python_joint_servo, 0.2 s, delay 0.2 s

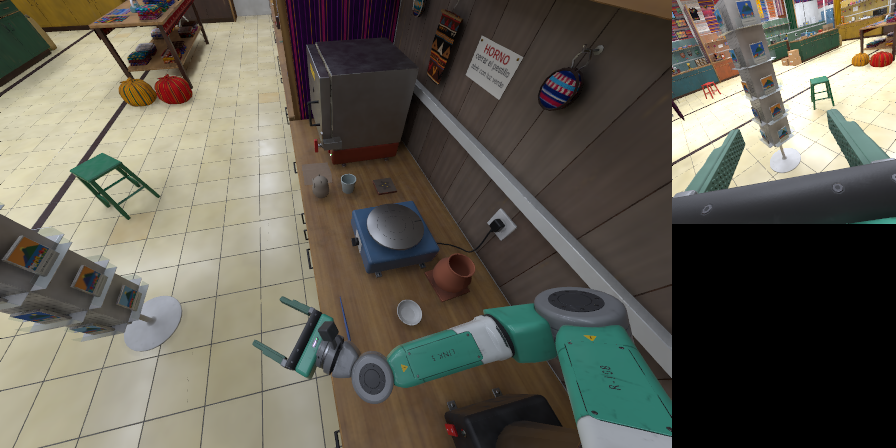R joints 109 69 -137 135 -58 -40 -75, 404 -106 1178, 100 3 -9, 3 -100 -1, 87. Torso joints 384. Base. Camera 233 -65 1689, 27 -53 -81, -89 -45 0
arm.servo_j([1.906, 1.200, -2.394, 2.358, -1.004, -0.695, -1.307])
arm.gripper.move(0.087)
torso.move(0.384)
base.move(0.000, 0.000, 0.000)

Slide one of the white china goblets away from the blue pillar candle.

arm.servo_j([1.897, 1.174, -2.377, 2.332, -1.070, -0.625, -1.276])
